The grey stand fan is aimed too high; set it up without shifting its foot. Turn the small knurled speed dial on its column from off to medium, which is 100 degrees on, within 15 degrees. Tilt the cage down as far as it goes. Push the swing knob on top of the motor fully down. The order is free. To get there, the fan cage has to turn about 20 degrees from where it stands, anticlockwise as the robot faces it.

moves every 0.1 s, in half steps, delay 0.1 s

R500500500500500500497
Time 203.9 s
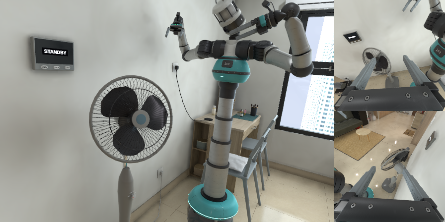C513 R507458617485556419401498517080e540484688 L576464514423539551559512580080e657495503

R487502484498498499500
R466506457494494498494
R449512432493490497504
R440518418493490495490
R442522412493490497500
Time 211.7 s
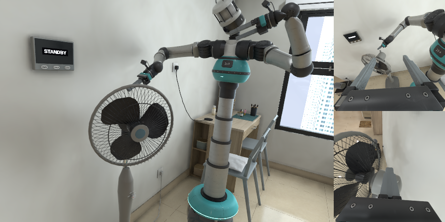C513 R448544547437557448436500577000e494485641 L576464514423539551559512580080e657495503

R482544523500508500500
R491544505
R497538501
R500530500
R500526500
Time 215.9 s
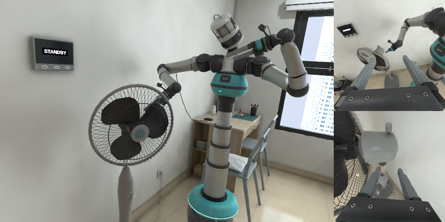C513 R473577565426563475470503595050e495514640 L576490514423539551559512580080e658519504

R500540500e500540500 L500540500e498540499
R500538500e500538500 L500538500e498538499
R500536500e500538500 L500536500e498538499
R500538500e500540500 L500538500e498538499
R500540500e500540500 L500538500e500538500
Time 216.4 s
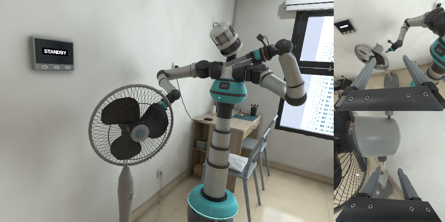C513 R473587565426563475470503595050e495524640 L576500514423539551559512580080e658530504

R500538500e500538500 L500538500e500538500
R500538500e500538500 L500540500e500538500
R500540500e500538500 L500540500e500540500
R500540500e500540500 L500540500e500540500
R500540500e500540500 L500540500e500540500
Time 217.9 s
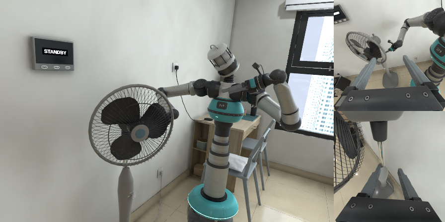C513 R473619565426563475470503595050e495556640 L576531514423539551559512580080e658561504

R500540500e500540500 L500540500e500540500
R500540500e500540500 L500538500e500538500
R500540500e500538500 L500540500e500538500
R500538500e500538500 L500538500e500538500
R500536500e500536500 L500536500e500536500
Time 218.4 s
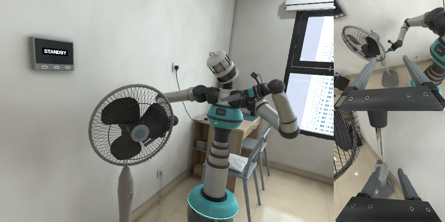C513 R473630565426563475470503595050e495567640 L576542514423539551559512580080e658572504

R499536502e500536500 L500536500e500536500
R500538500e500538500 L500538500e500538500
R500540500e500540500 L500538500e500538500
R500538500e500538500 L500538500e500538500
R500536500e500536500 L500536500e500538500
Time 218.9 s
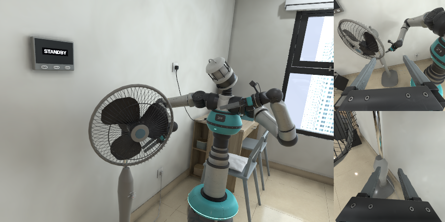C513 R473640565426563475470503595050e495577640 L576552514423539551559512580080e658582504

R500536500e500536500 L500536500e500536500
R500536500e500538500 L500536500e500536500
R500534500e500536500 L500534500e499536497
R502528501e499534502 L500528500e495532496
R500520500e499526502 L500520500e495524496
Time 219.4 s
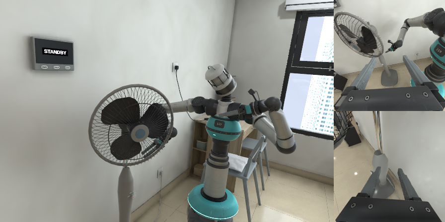C513 R473649565426563475470503595050e495586640 L576562514423539551559512580080e658591503

R500514500e500516500 L500514500e498514499
hold
hold
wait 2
R500504500 L500504500
R500514500e500514500 L500514500e500514500
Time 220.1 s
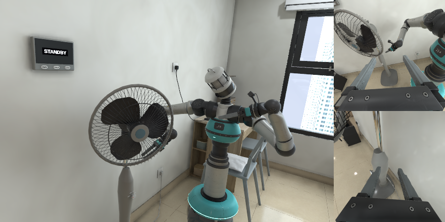C513 R473651565426563475470503595050e495590640 L576564514423539551559512580080e657595503

R500530500e500530500 L500530500e500530500
R500544500e500542500 L500544500e502542501
R500552500e501546498 L500552500e505548504
R500546500e501542498 L500546500e503544503
R500536500e500536500 L500536500e500538500
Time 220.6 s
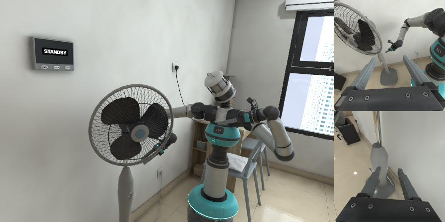C513 R473660565426563475470503595050e495598640 L576573514423539551559512580080e658603503

R500536500e500536500 L500536500e498536499
R500536500e500536500 L500536500e500536500
R500530500e499534502 L500530500e497532497
R500514500e499524502 L500516500e495520496
L500504500
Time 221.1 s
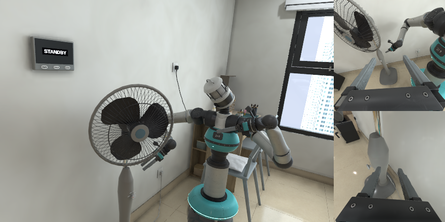C513 R473670565426563475470503595050e495608640 L576582514423539551559512580080e658613503

hold
hold
hold
R500520485499508497500
R500542470500516496500
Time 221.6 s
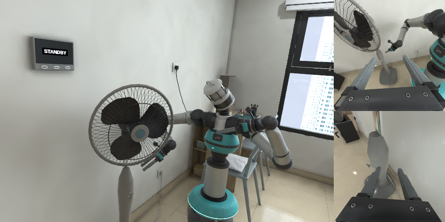C513 R473670565426563475470503595050e495609640 L576583514423539551559512580080e657614503

R501562452499524491500
R502572444500530489500
R503580438500534489500
R503578438500534489500
R503566438498534490500
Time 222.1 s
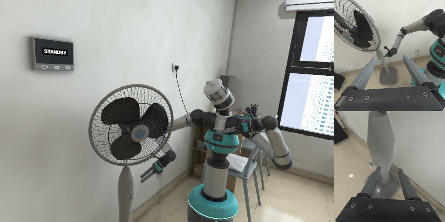C513 R473686552428568492493504600050e497624619 L576583514423539551559512580080e657614503

R503548436498532490500
R503526436498532488500
R503510436498532488500
R503504436498534488500
R504504439498532490500
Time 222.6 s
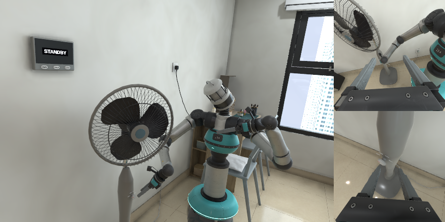C513 R475697535436575513525504597050e508632593 L576583514423539551559512580080e657614503

R502504449499526493500
R503502462501520494500
R502500481
R498500495498502499500
R497502503
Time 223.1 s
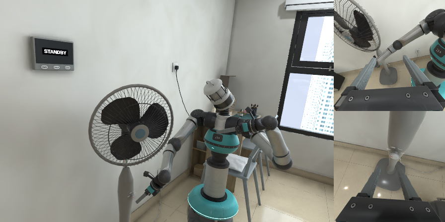C513 R476698524445580526545501590050e521628571 L576583514423539551559512580080e657614503

hold
R500500500
R497500503500500500503
R486500513
R471500527503502499500
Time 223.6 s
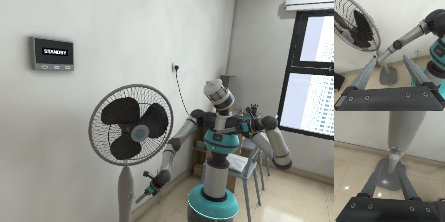C513 R476698524445580525544502590050e521628572 L576583514423539551559512580080e657614503

R461502535503502499495
R459504535503500499492
R467510527
R478516515
R486518507
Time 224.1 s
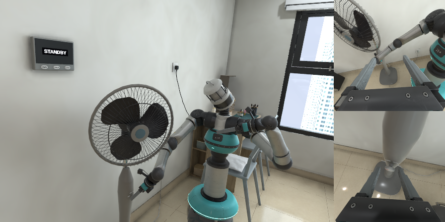C513 R467699532446580527545500589053e516629577 L576583514423539551559512580080e657614503

R489516504500500500495
R495508502
hold
hold
R500500500500500500479
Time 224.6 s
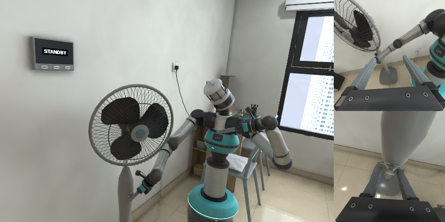C513 R465702533446580527545500589043e517629576 L576583514423539551559512580080e657614503

hold
hold
hold
R499500497497500503500
R499500497487504510500
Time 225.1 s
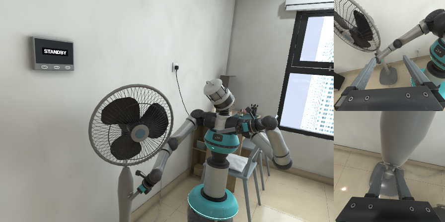C513 R465702533446580528545499589031e517629576 L576583514423539551559512580080e657614503

R499500497476508516500
R499500497470510520500
R499498497469510522500
R499498497470512520500e485510535
R501500498468512519500
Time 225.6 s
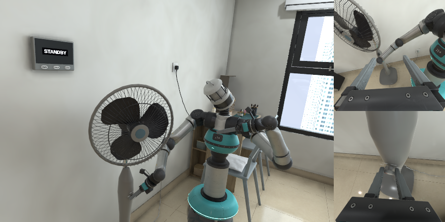C513 R464702533436575514547524585031e512634587 L576583514423539551559512580080e657614503

R501498498469512517500
R501498498469510517500
R501498498469510517500
R501498498469510517500
R501500498467510516500
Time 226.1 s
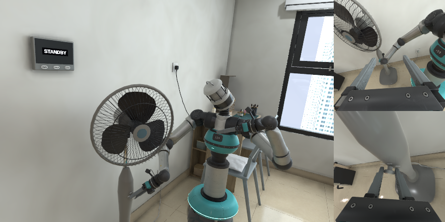C513 R464702532424565499546555570031e510637596 L576583514423539551559512580080e657614503

R501498498467510516500
R501500498468508514500
R501500498468508514500
R500500500466508514500
R500500500466506514500
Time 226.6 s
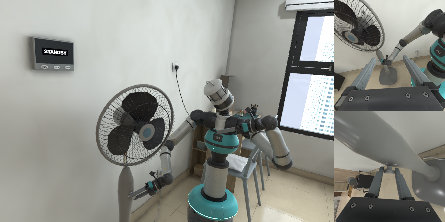C513 R464701532414549488539580547031e512642600 L576583514423539551559512580080e657614503

R500500500468506514500
R500500500468506514500
R500500500466506514500
R500500500466504514500
R500500500466504514500
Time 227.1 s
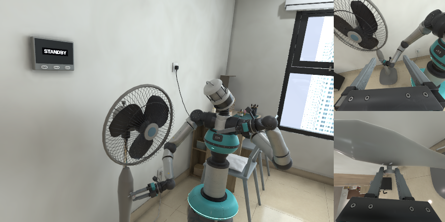C513 R463701531407530479526595518031e517646601 L576583514423539551559512580080e657614503

R499500502466504514500
R499502502465504511500
R499502502467502512500
R499502502467502512500
R499502502468502513500
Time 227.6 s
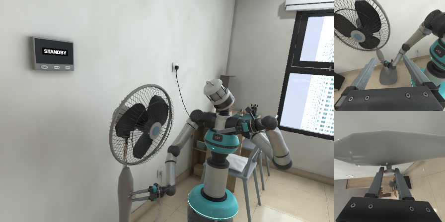C513 R463700531403508475512598487031e524650597 L576583514423539551559512580080e657614503

R499504502480502507500
hold
hold
hold
R499504502499500497515
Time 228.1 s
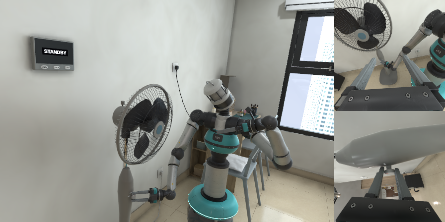C513 R464699531403498475505596472031e530652592 L576583514423539551559512580080e657614503

R502504501499500497520
R514502502
R532500503501500498516
R552502496
R565500484500500500507e520506489
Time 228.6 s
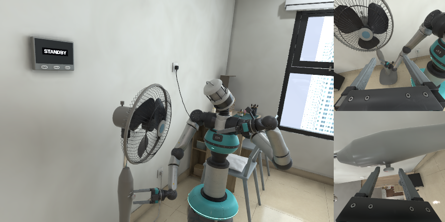C513 R467700531403499475506596472058e529652594 L576583514423539551559512580080e657614503

R575500473e533506475
R573500472500502500505
R567502476
R554502482
R531502489
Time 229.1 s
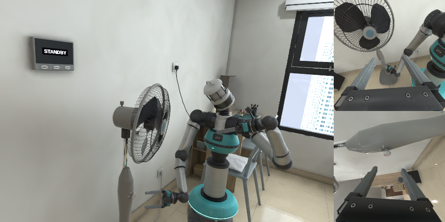C513 R485700526403499476506596472070e537654590 L576583514423539551559512580080e657614503

hold
hold
hold
hold
hold
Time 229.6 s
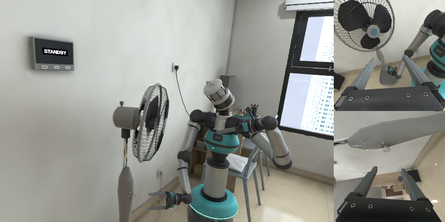C513 R489700524403499476506596472070e540654588 L576583514423539551559512580080e657614503

hold
hold
hold
hold
hold
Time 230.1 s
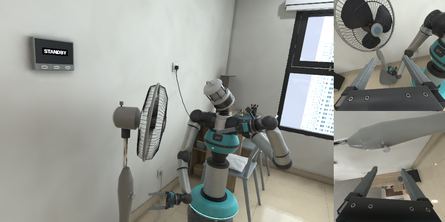C513 R489700524403499476506596472070e540654588 L576583514423539551559512580080e657614503

hold
hold
hold
hold
hold
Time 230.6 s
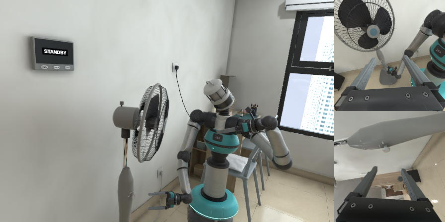C513 R489700524403499476506596472070e540654588 L576583514423539551559512580080e657614503

hold
hold
hold
hold
hold
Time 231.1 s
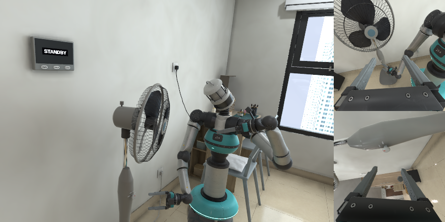C513 R489700524403499476506596472070e540654588 L576583514423539551559512580080e657614503

done
